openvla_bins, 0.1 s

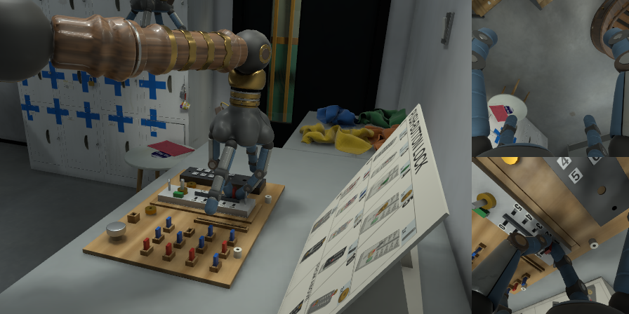R -1 69 839, -10 96 27, 94 18 -28, 2, tips 0 -11 179, 139 0 163, 0 10 179, -139 0 163. L -264 -355 1288, -3 94 34, -7 34 -94, 195, tips 0 110 179, 110 0 179, 0 -110 179, -110 0 179. Camera 402, 3 -94 -34

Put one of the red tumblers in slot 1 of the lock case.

128 128 128 128 128 128 0 128 128 128 128 128 128 128 128 128 128 128 128 128 128 128 128 128 128 255 128 128 128 128 128 128 128 128 128 128 128 128
